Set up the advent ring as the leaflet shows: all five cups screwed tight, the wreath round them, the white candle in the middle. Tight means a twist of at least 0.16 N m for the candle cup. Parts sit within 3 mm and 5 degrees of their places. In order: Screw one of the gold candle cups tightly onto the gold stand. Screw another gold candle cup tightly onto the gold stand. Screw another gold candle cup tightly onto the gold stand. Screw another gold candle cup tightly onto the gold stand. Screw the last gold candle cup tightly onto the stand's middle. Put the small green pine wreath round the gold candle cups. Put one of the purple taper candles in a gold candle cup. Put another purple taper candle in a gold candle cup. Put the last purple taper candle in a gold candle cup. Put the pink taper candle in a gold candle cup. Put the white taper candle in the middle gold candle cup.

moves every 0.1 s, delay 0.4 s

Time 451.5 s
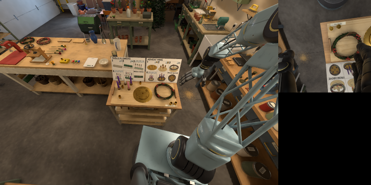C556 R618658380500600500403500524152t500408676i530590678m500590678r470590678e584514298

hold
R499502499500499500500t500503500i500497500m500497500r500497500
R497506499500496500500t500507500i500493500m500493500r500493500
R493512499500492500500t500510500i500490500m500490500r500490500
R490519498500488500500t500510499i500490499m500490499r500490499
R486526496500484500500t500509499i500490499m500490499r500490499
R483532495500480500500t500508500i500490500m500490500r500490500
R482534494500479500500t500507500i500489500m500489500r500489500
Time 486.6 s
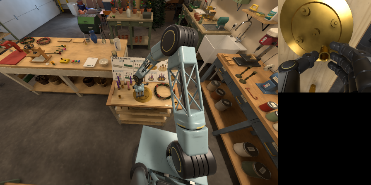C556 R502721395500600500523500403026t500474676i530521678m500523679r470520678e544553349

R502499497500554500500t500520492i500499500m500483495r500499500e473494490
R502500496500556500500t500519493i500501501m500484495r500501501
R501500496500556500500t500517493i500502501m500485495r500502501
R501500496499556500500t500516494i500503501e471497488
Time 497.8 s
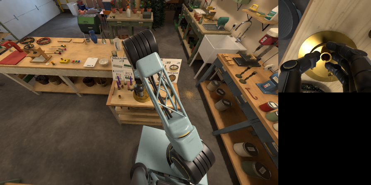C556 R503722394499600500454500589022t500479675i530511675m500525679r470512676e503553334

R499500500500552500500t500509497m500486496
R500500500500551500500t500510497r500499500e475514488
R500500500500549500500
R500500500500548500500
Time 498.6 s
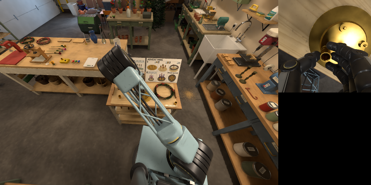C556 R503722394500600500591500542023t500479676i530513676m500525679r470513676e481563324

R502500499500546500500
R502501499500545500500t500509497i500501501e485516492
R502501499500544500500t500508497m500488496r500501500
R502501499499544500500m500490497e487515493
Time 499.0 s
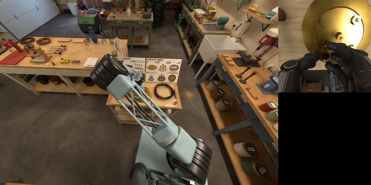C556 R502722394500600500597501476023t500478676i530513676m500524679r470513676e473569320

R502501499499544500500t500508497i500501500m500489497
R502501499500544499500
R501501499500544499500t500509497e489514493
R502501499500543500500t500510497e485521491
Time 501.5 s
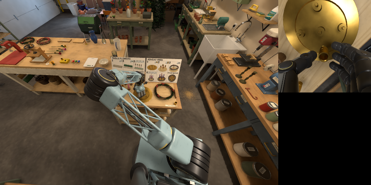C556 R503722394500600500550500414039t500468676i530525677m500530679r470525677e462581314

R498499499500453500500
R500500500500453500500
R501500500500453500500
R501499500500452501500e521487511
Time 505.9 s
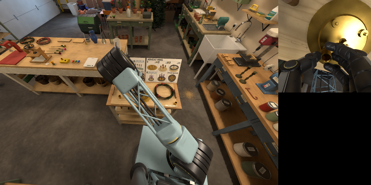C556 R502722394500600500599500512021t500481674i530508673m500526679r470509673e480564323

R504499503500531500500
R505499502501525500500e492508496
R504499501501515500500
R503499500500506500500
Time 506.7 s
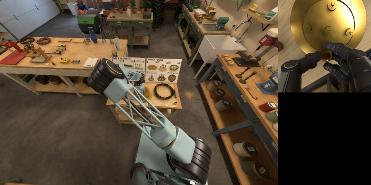C556 R502722395500600500570500429021t500481674i530507673m500526679r470509673e469573318

R503499500500499500500t500499500m500499500r500501500
R503498500500498500500i500501500m500501500
R502493499500492500500t500500499i500502500r500502500
R500487499500484500500t500500499m500501499r500502500
R496478499500471500500t500499499i500503500m500503499r500504500
R491473499500460500500t500494500i500510502m500505499r500510502e512473491
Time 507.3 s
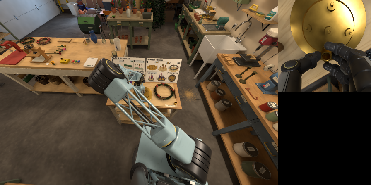C556 R502722395500600500570500429023t500480675i530507673m500527680r470508673e469573318

R483475499500453500500t500489501i500518503m500507499r500516503e511475490
R475483499500451500500t500487501i500520504m500508500r500518504e509481492
R467493499500450500500t500490501i500515503m500505500r500515503e506488496
R462502498499450500500i500509502m500501500
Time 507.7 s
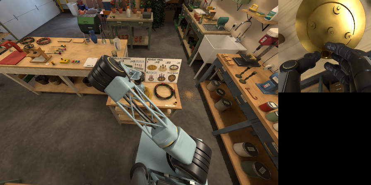C556 R501717395500600500585500447026t500479674i530509673m500528679r470511673e472568317

R458507497499450500500m500498500
R456509498500451500500
R455510498500451501500r500501501e499504503
R455511498500450501500i500501500
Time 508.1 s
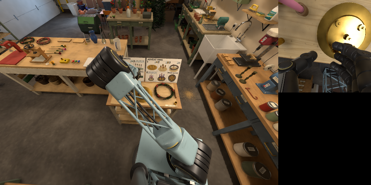C556 R492709395500600500599500514045t500467675i530529677m500536678r470529677e475559314

R455511498500450501500r500501500
R456510498500451501500
R458510498500453500500
R460510498500456500500e496512506
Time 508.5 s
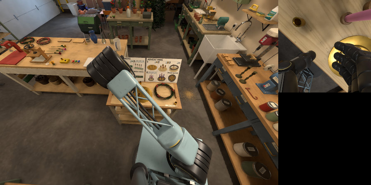C556 R474713394500600500565500576046t500465676i530533678m500534678r470533678e476560315

R469509499500467501500e497510505
R481507499500480501500
R493504500500491501500
hold
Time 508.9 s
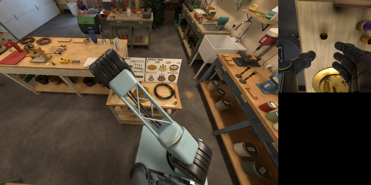C556 R455718394501600500499500600046t500465676i530533678m500534678r470534678e475563318

R500499500
hold
hold
hold
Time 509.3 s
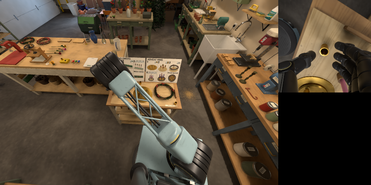C556 R446721393501600500466501594046t500465676i530533678m500534678r470534678e474567319

R501505501
R502511501
R503517500
R502518500
R502516499
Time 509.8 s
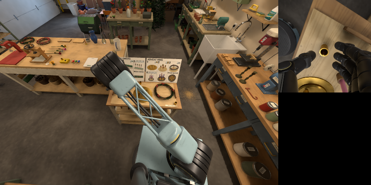C556 R446721393500600500465500594046t500465676i530533678m500534678r470534678e474567320

R500511499
hold
hold
hold
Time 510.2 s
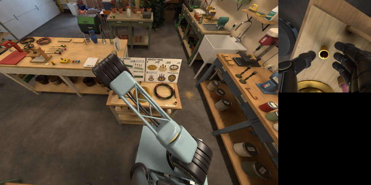C556 R447726394500600500465500594046t500465676i530533678m500534678r470534678e474571322

hold
Rt500501500i500498500m500498500r500499500
Rt500505500i500495500m500494500r500495500
Rt500508500i500491500m500491500r500492500
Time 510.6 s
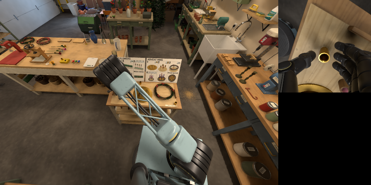C556 R447730393500600500465500594046t500465676i530533678m500534678r470534678e473573323

Rt500511500i500489500m500489500r500489500
Rt500507500i500498500m500498500r500493500
Rt500506498i500497499m500496499r500497499
Rt500514495i500492497m500492497r500494498
Rt500522491i500487496m500486496r500490497
R501499500500498500500t500522491i500488496m500486495r500489496
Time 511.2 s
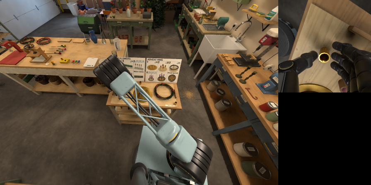C556 R447730393500600500465500594035t500470676i530527678m500528678r470528678e473572323

R501494500500492500500i500492498m500482495r500491498
R502487501500482500500t500514495m500479493
R506478503501467500500t500510497m500477493r500499501
R513473505500456500500t500507498i500500501m500481495r500501501e526476509
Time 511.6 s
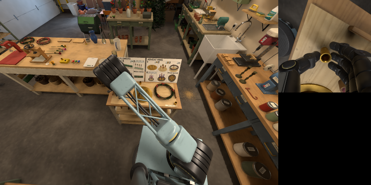C556 R447730393500600500465500594022t500480674i530518676m500525678r470519676e473572323

R524477509500452500500t500506498i500502501m500482495r500502501e533477515
R533484513500453500500t500505499i500503502m500484496r500503501e539481521
R541490517499454500500t500503499i500504502m500485496r500504501e544486526
R548493519499454500500t500502500m500486497e547489527
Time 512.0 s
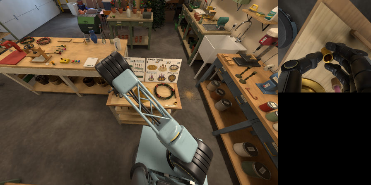C556 R448725394500600500442500582021t500484673i530510674m500528679r470511674e478568324

R551496520500455500500t500501500i500503502m500488497r500504502e550491527
R552496520500455500500t500501500i500503501e552493526
R551495521500455500500m500491497r500503501e552495524
R551495521500455500500t500502499i500502500
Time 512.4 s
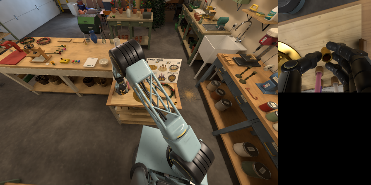C556 R458718398500600501406500534022t500482674i530512675m500527679r470513675e493560332

R552497520499455500500t500502499i500502500r500502500
R549498519499455500500
R540499516500453500500t500505498
R528501511500454500500t500507498i500499500m500492498r500499500
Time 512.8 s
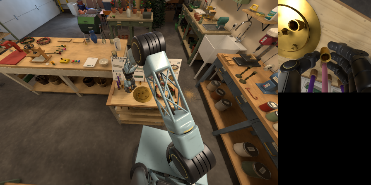C556 R481716407500600501408500462023t500478676i530516677m500524679r470517677e514556342

R515504506500461500500t500509497i500498499m500491497r500498499e526507509
R505506502500471500500e513506506
R499505500500484500500t500507498
R500503500i500499500m500490497r500499500
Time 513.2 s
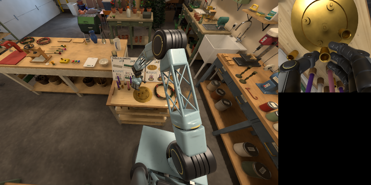C556 R500715415500600500451500413024t500476676i530518677m500523679r470519677e537557350

hold
R500500499501500500500
R499499499
Rt500506498
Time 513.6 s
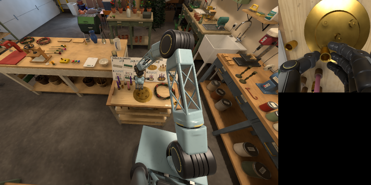C556 R505717416500600500492500400023t500478676i530516676m500524679r470518676e544559353

Rt500505498i500501500m500491497r500501500
hold
R500501500
R500503500
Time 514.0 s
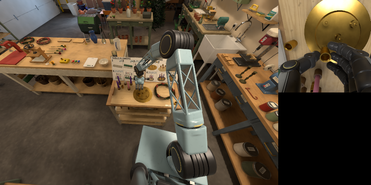C556 R504717416500600500494500400023t500478676i530516676m500524679r470517677e544559353

R500506500t500507498m500490497r500499500
R500507500i500499500
R500506500
R500504500
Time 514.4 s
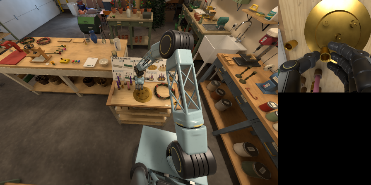C556 R504718416500600500493500400023t500477676i530516677m500524679r470518677e544559353

R500502500t500506498
Rm500491498
Ri500501501r500501501
Rt500506498
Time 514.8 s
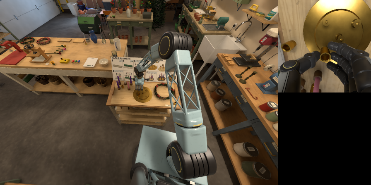C556 R504721416500600500493500400023t500477676i530516676m500523679r470517677e544561354

Rm500492498
R501501500500510500500t500505498
R501502500500523500500
R500501500500538500500
R500501499500550500500
R500501499500557500500e471497492
R500501500500558500500
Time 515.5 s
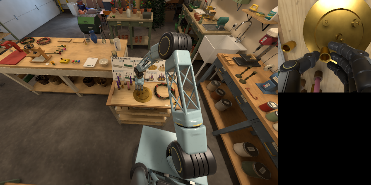C556 R504721416500600500489500401023t500477676i530517677m500523679r470518677e543562354

R501501500500558500500
R501501499500558500500t500506499e469500490
R501501499500558500500
R500501499500558499500
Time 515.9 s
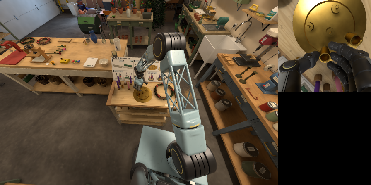C556 R504721416500600500431500428023t500477676i530517677m500523679r470518677e534560352

R500501499500558499500
R500502499500558500500t500504499m500492498
R500502499500557500500i500501500m500493498r500501500e470506490
R499501499500556500500t500503499
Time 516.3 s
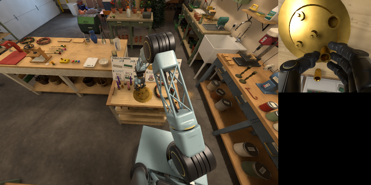C556 R505721416499600500400499502023t500477676i530517677m500523679r470518677e523560348

R499501500500555499500t500502499
R499502500500555499500i500501500r500501500
R499501500500554500500t500503499e471511490
R499501500500553500500t500505498i500499500m500493498r500499500
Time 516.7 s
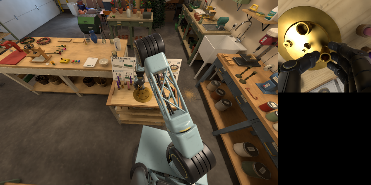C556 R505721416500600500434500575023t500477676i530517677m500524679r470518677e511561344

R500501500500553500500t500507498m500492498
R500501500500552500500
R500501500500550500500e476513490
R500501500500549500500
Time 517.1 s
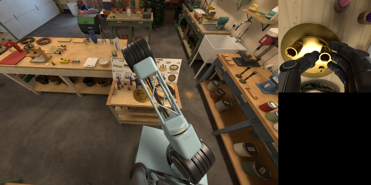C556 R504721416500600500506500600023t500476676i530518677m500523678r470519678e500565340

R499501500500548499500
R500501500500548499500t500506498e474519489
R500501500500548500500t500505499m500492498e474520489
R500501500500548500500
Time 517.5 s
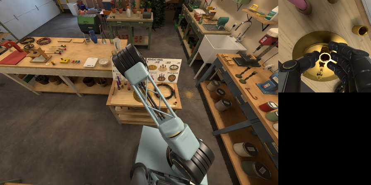C556 R504721416500600500566500575023t500477676i530517677m500523678r470518678e490569336

R501501500500547500500t500504499r500501500
R501501500500546500500i500501500m500493498e485515493
R501501500500546500500
R501501500500546500500t500504499
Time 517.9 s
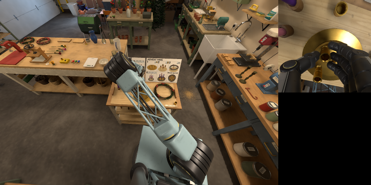C556 R504721416500600500599500516023t500477676i530517677m500523679r470518677e480576332

R501501500500546500500e486515493
R501501500500545500500
R500501499500545500500t500505498
R501501499500545500500e482525490
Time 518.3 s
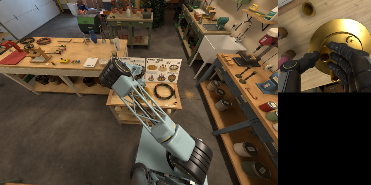C556 R504721416500600500587500451023t500477676i530517677m500523679r470519678e474582329

R501501499500544500500e475537486
R500501500500541499500
R500501500500526500500t500507498i500499500r500499500e492514496
R501500500500510500500m500493498
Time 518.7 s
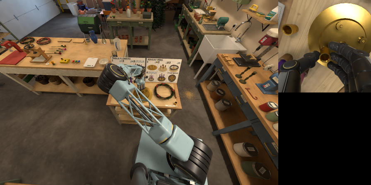C556 R504721416500600500540500408023t500477676i530518677m500523679r470519678e470587327

Rt500507498m500492498
R500501499500500500500
Rt500505499m500494499
R500500499t500502500m500498500
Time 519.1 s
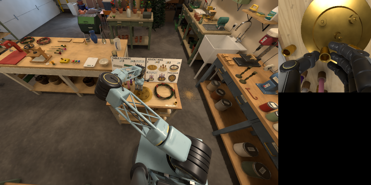C556 R504721416500600500479500402023t500477676i530518677m500523678r470519678e462597323

R500499499t500499500i500501500m500501500r500501500
R500499499500499500500
R500499499500496500500i500502500m500501500r500502500
R500499500500483500500t500499500i500502500m500501500r500502500
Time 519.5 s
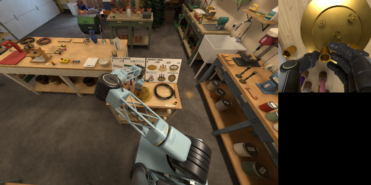C556 R504722416500600500477500403023t500477676i530517677m500523678r470518677e462598323

R501499500500468500500t500498499i500504500m500504500r500504500e505492503
R501499500500459500500t500494499i500509500m500507499r500508500
R500499499500457500500t500491499i500511500m500507499r500510500e506490503
R500499499500456500500m500504500
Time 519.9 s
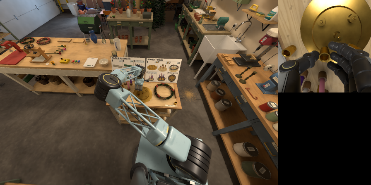C556 R504721416500600500480500402026t500475676i530518677m500524679r470519678e462597323

R500499500500456500500t500497500m500501500e507490504
R500499500500456500500
R500500500500456500500e516479509
R500500500500456500500e532463517
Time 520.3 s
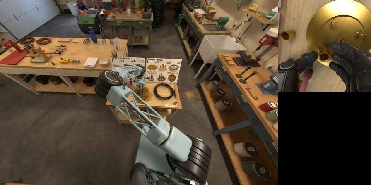C556 R504721416500600500532500405036t500470676i530525677m500529678r470526678e465593324

R502500500500456500500e546454523
R501499500500454500500e549458522
R500498500500452500500
R499499500500451500500
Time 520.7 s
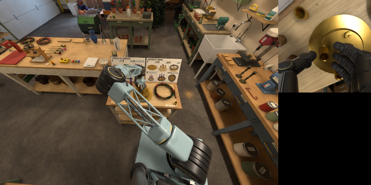C556 R504721416500600500577500437041t500467676i530530678m500531678r470530678e469587327

R499500500500451500500
R500499500500451501500
R501499500499451500500
R501499500499450500500e521491509
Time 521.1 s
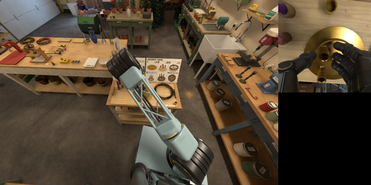C556 R504721416500600500600500507041t500467676i530530678m500531678r470530678e486571335

R500500500500448500500
R500501500500447501500
R501500500500446500500
R501499500500446500500
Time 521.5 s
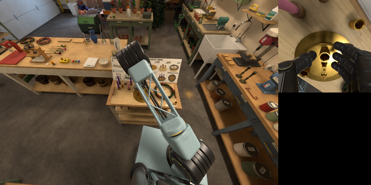C556 R504721416500600500571500571041t500467676i530530678m500531678r470530678e496566339

R500499499500445500500e525494509
R501499499499445500500
R501499500499445500500
R500500501500446500500
